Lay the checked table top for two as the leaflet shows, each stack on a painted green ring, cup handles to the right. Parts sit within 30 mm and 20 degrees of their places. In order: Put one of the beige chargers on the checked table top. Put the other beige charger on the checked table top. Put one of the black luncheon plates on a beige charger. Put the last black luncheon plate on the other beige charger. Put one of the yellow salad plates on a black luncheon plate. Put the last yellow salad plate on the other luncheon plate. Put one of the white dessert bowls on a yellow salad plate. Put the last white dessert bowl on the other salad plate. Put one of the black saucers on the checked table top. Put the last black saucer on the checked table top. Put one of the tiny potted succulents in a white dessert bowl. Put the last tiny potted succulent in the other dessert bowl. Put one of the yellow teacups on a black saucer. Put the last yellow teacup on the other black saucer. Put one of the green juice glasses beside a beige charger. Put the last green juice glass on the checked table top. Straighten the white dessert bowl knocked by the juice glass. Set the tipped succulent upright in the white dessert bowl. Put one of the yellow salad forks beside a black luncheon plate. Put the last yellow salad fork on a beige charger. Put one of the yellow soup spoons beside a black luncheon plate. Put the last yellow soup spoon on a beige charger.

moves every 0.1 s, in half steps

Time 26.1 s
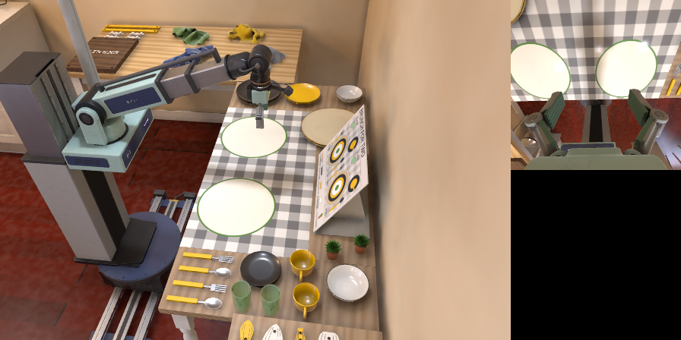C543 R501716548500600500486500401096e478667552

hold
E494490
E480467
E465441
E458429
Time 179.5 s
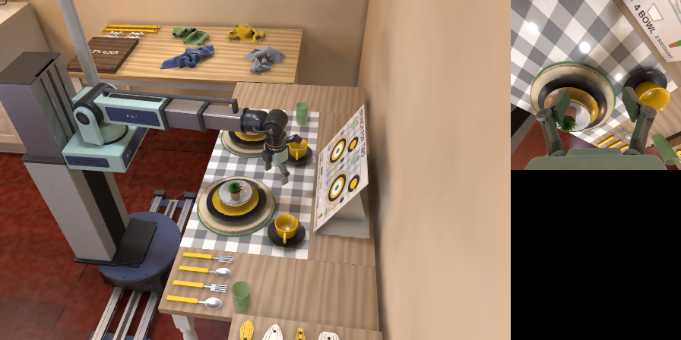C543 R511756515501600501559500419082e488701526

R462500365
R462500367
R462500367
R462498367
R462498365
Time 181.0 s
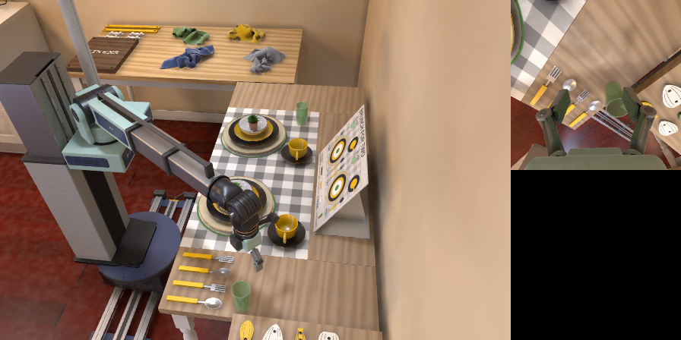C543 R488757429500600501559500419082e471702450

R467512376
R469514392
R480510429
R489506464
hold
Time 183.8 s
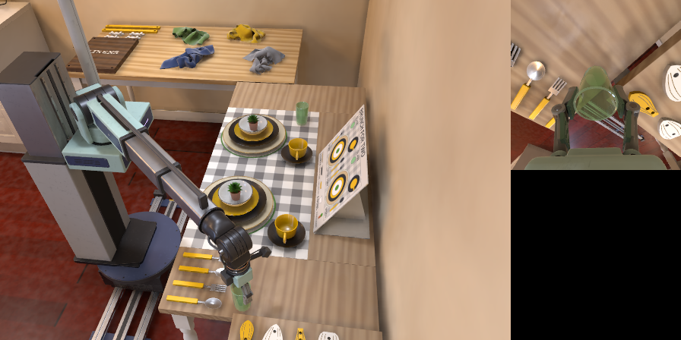C543 R482769412500600500559500419056e466713432

R500444500
R500462500
hold
hold
hold
R511484528
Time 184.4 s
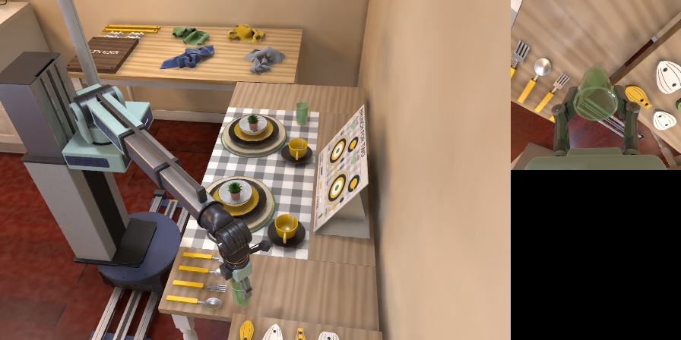C543 R482763412500600500559500419056e466707431

R522468556
R533456591
R539456608
R545462621
R546468625
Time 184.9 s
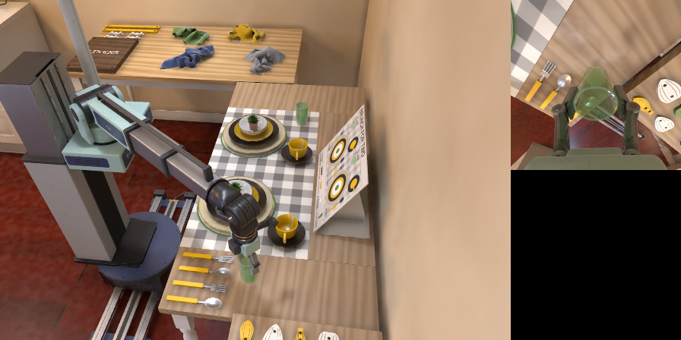C543 R489755430500600500559500419056e472700448

R546470627
R546472627
R548476626
R549478628
R547480628500500500500
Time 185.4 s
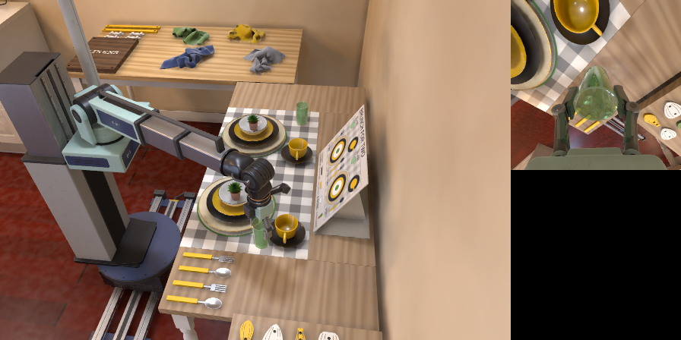C543 R499750457500600500559500419056e479696473

R547482628
R547486628
R549492628
R549498628
R547502628
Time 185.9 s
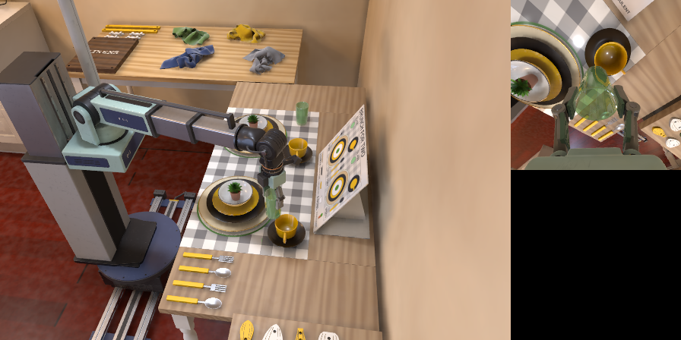C543 R509747485500600500559500419056e488694497

R547508628
R547516628
R548526626
R546534625
R545542623
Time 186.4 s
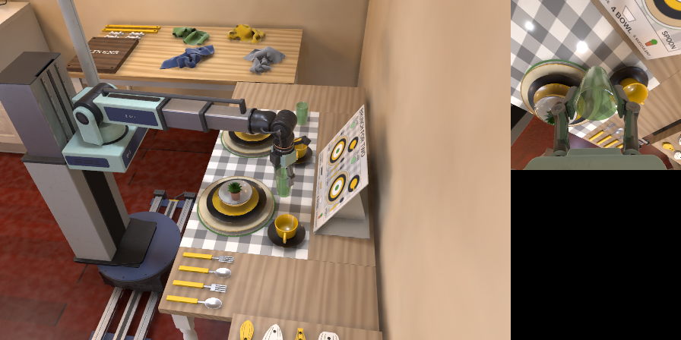C543 R519751512500600500559500419056e496697521

R544550619
R542562611
R538572600
R527572576
R517566549
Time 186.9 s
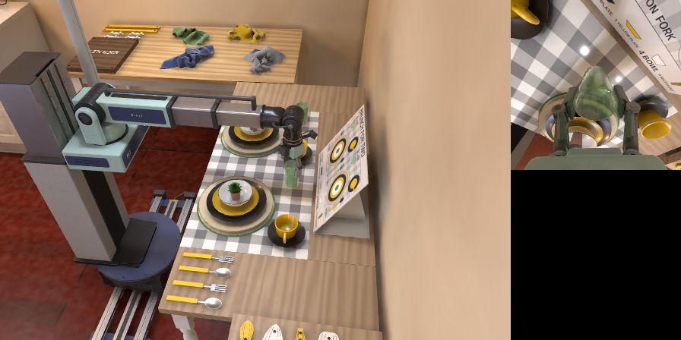C543 R527765535500600500559500419056e503709541

R508550525
R502536510502500500520
R500520502
R500510500500500500500
hold
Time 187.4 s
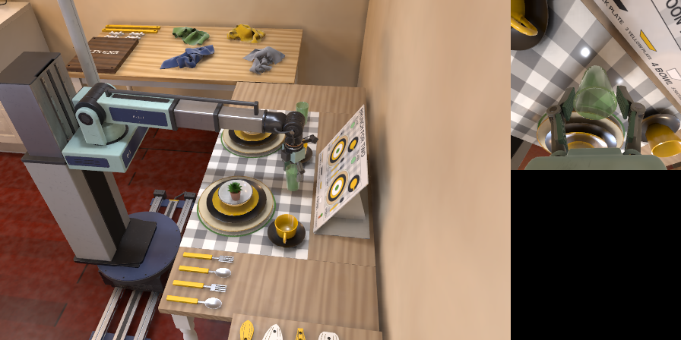C543 R528772538500600500559500419074e504715543

hold
hold
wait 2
R500480500
R498458499500502500464
R492426494500506500500
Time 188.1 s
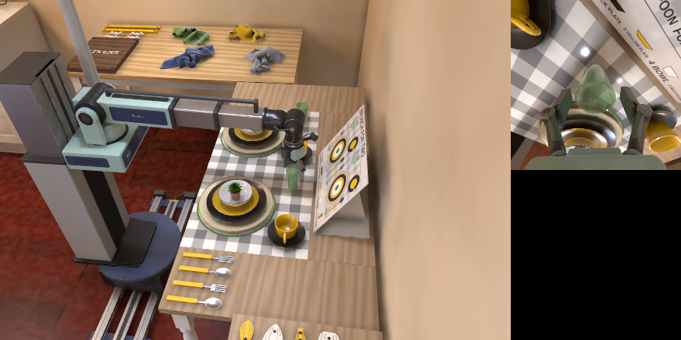C543 R528768538500600500558500419071e504713543

R483406484500512500500
R459410461500518500500
R434428436500522500500
R415458416500524500500
R405480408500524500500
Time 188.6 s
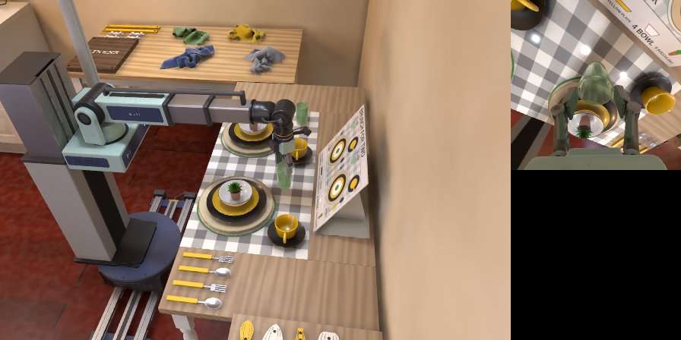C543 R517753526500600500546500411057e495699535

R401498403500524500500
R401508401500526500500
R401514401500526500500
R399518404500526502500
R399522404499524502500
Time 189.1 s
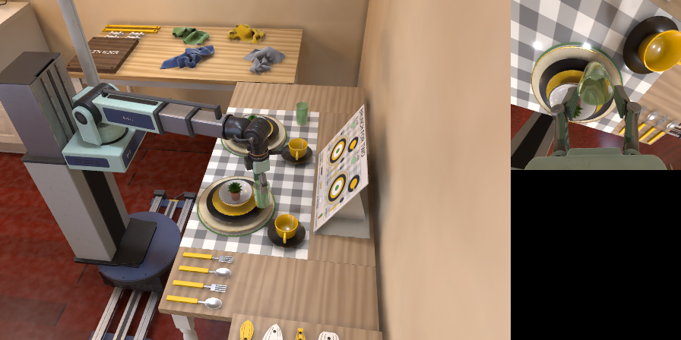C543 R496755505501600501529501404057e475701517

R399524404498524500500
R399530404498524500500
R398532406499526502500
R398536406499526502500
R398542404499526502500
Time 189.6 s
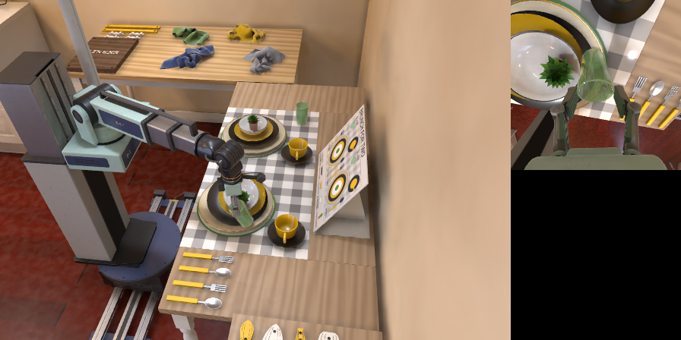C543 R474761485501600501511501401058e456705501

R400546406499526502500
R401548409499524502500
R403550411498524500500
R405550410498524500500
R411548417498524500500
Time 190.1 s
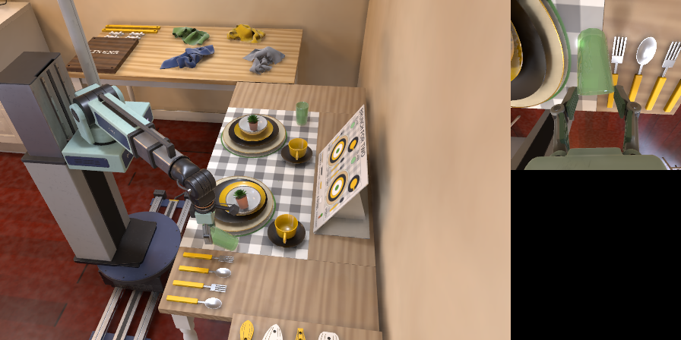C543 R454771465501600501492501400057e438713485

R424544426499522502500
R449530451
hold
hold
R498502499
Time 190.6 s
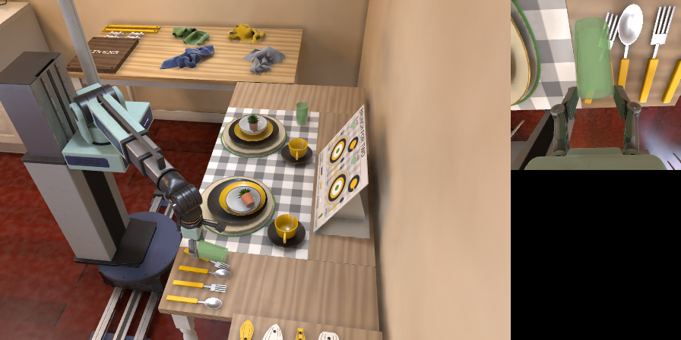C543 R445776457500600500485500401057e430718477

hold
hold
R500510502500512500500
R500520502500522500500
R501530504500534500500
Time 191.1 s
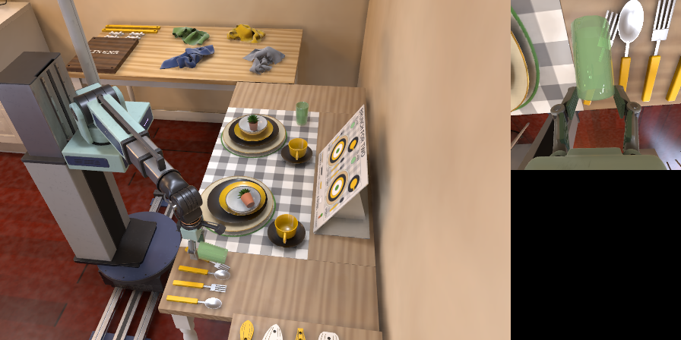C543 R445778458500600500477500403057e430719477

R499534504500540500500
R499534504500540500500
R499534504500534500500
R500540502500522500500
R500550500500512502500
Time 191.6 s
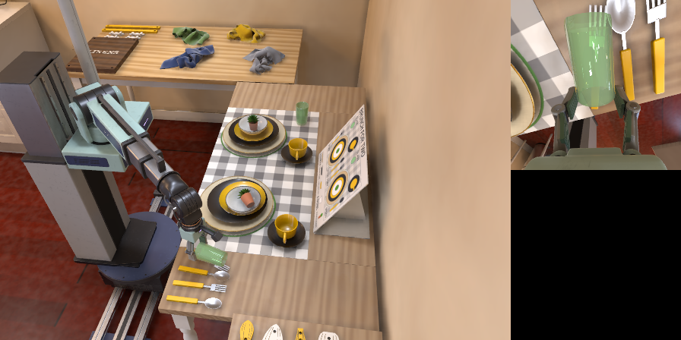C543 R445781459501600499455500411056e429723478

R500552500
R503504497500500500500
hold
hold
hold
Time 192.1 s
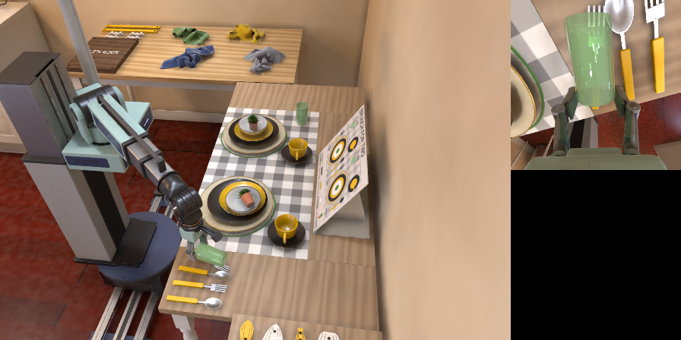C543 R445781458501600499454500411056e429722478

hold
R501504498
R500502500
R500500500
R502494500
R505480497
R517464494
R539448484500500502500
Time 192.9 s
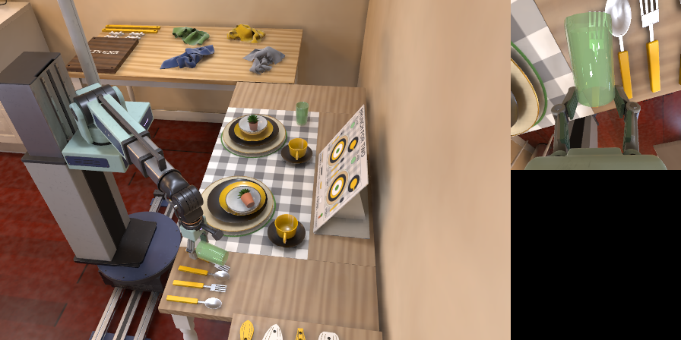C543 R447777458501600499454500411056e430720478

R565444473
R590452465502500501500
R607466459502500501500
R617486456
R614510455500500502500
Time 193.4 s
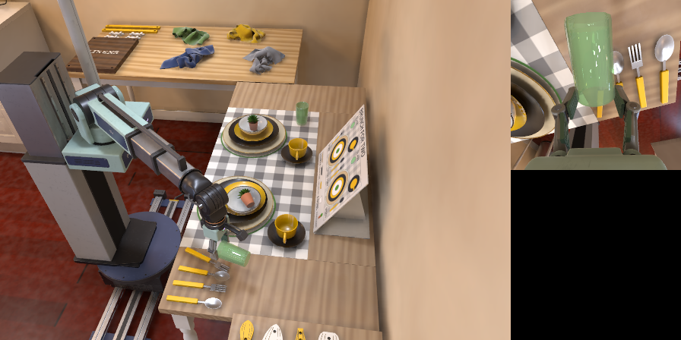C543 R467769450499600501454500411056e448713469

R605534459
R583552469
R553560481500500500500
R526556489
R509544496
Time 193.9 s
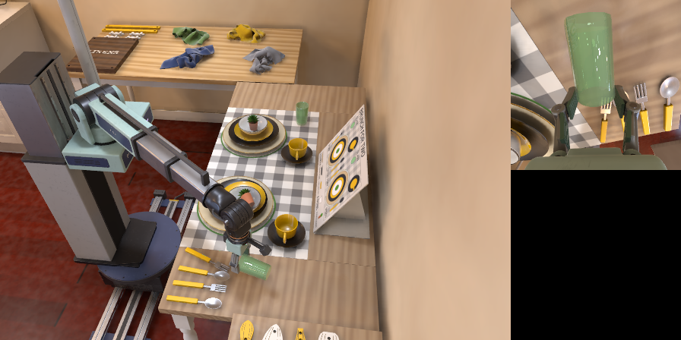C543 R481780445498600501454500411056e464721462

R502530500500498500520
hold
hold
hold
hold
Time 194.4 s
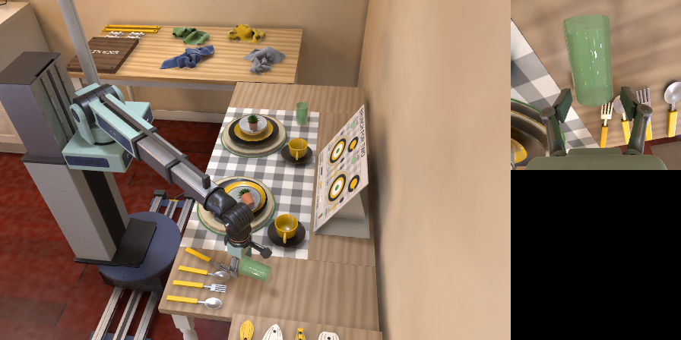C543 R481783445498600501455500411076e465724462

hold
hold
hold
R504502499496500491504
R508502498491500480500
R512504497486500468500
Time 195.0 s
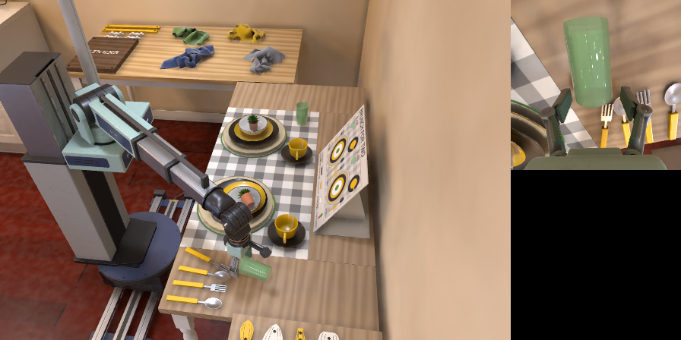C543 R482783445502600499455500411078e463724463

R516504496482498463500
R517504494480498460500
R517502494479498458500
R515500494479498458500
R516500496479498458500
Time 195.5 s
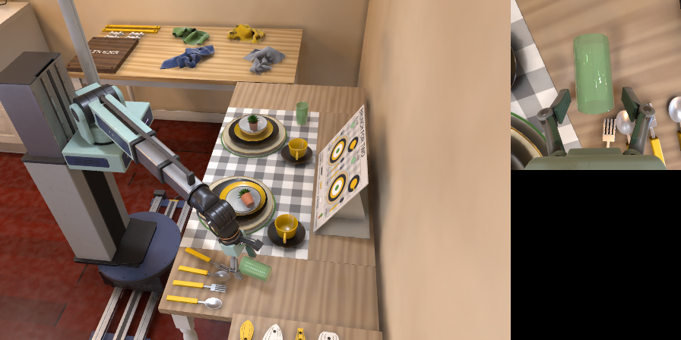C543 R485784443531594486456501410080e451728470

R516502496479498458500
R516502496479498458500
R513500495480500460500
R511500495483500465500
R509500496486500470500
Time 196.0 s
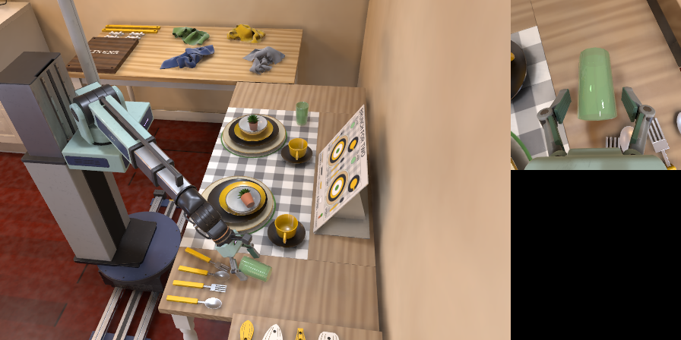C543 R488784443557578474457500410080e440736476

R508500498488498478500
hold
R502500500497500495500
hold
hold
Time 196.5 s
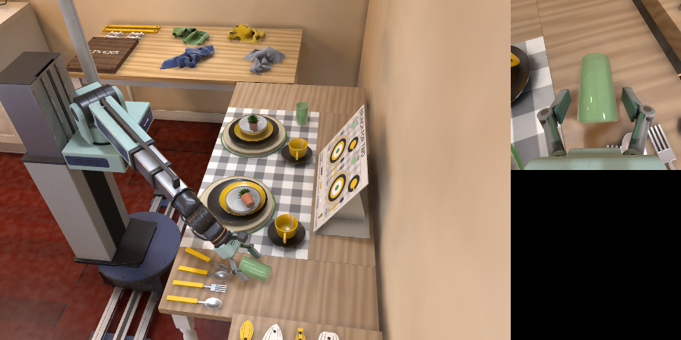C543 R489784442564571470458500409080e437739478

hold
R500500500500500500460
R500500500500500500460
R500500500500500500460
R500500500500500500460
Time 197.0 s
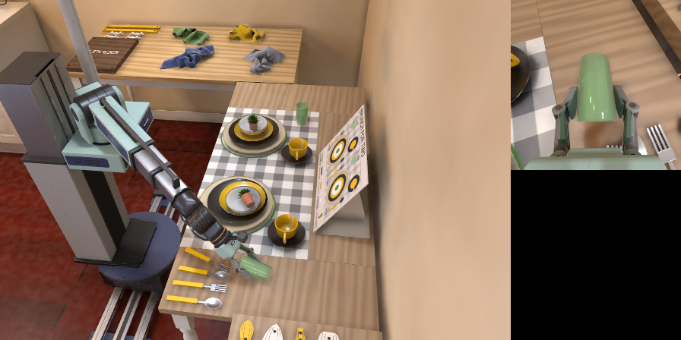C543 R489784442564571470458500409054e437739478

R500500500500500500490
R500500500500500500490
R500492500500500500490
R500480500
R500460500
R500442500
R500444500
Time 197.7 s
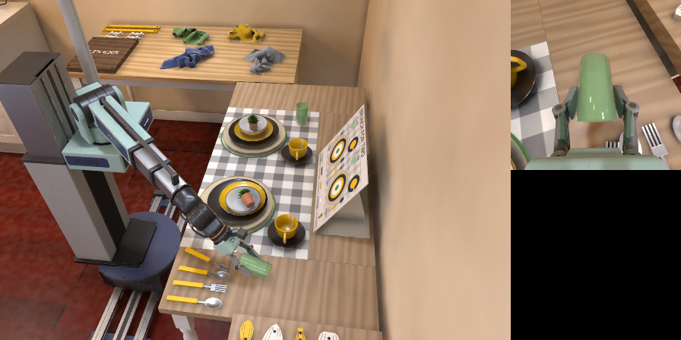C543 R489779442564571470458500409054e437734478

R500464500
R500484500
hold
hold
hold
R505490511503504505500
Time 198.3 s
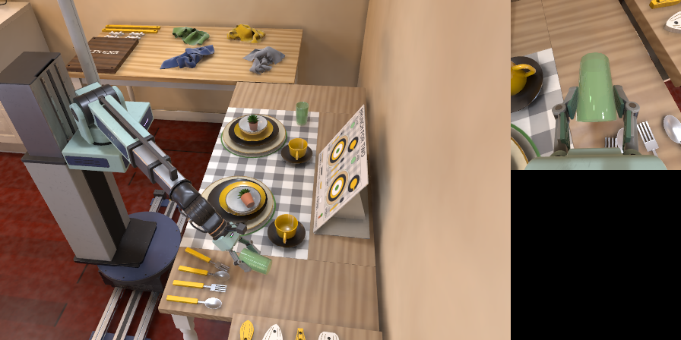C543 R489774442564571470458500409054e436731478

R511480526505510513500
R520464547512516522500
R526454562515522527500
R527446567520526530500
R526442572520528532500
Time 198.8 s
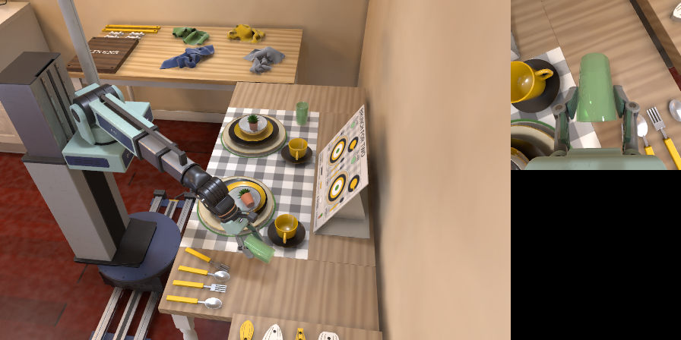C543 R493767452549582470447501415054e447719486

R526442572522528531500
R529444575524528531500
R532448579526526531500
R534454584528526530500
R537460588528526528500
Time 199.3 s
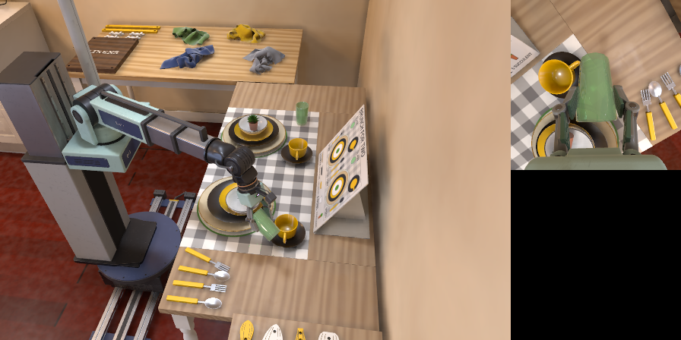C543 R499755468523595479431500428054e466703495

R537468592530526528500
R540474595531526525500
R541480599533528525500
R542484603534528522500
R543488605534526522500
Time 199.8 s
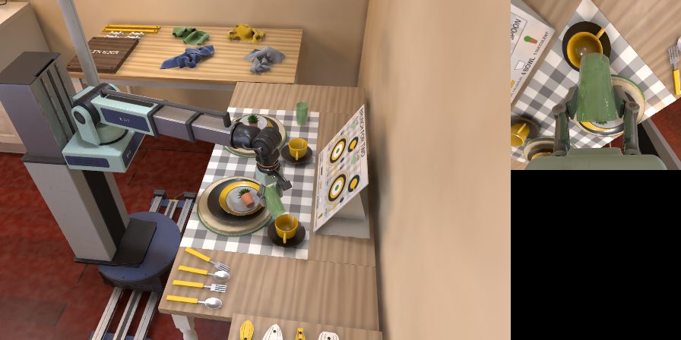C543 R507750489502600498418500443054e485696502

R543492605536526520500
R545496606536526520500
R546502608537526517500
R548508610539526515500
R548516610539526515500
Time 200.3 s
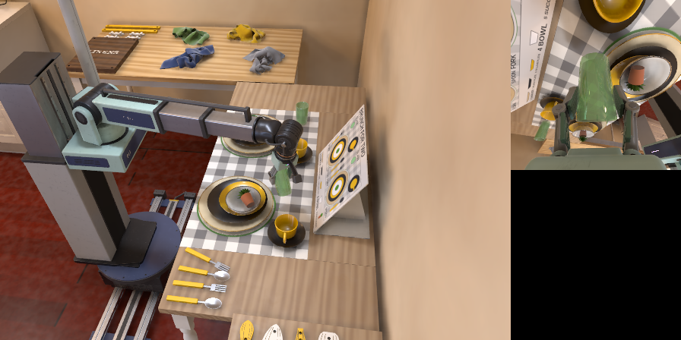C543 R517749511490596524408500461054e500697508

R546528610540528513500
R545544604540528511500
R541560597541528508500
R535580580541526508500
R527592559539526507500
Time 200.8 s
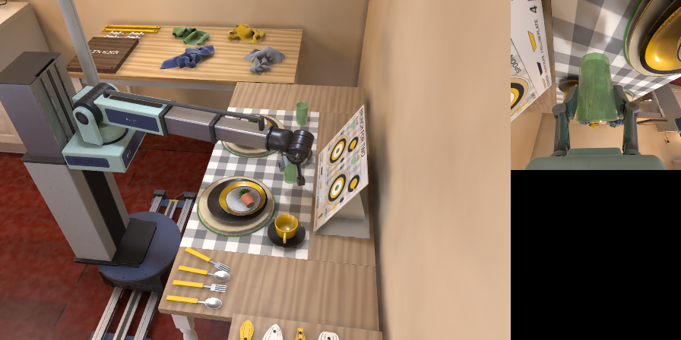C543 R526759533489585552402500480054e509711512

R517588535532522504500
R508574516525518502500
R503556505
R500540502508506500522
R502522501
